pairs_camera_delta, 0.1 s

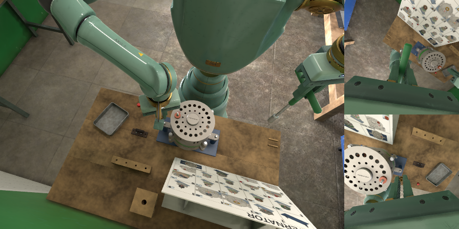R -36 4 648, -1 42 91, -97 22 -11, 9. L 314 -50 466, 0 41 91, -99 11 -5, 14. Base. Camera 1574, 0 -41 -91

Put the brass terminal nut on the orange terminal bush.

R: position x=+38 y=-12 z=-16 rotation rx=+0.5 ry=-2.8 rz=-7.0 grip=-9 | L: position x=+0 y=-1 z=+0 grip=-14 | base forward=+0 left=+0 turn_left=+0.0
